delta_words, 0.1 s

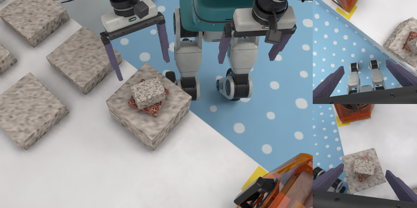R -53 691 429, 16 91 -37, -91 0 -40, 128. L 229 680 449, 0 100 0, -100 0 -6, 128. Camera 990, -2 91 41, 100 2 0

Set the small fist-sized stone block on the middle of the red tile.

done
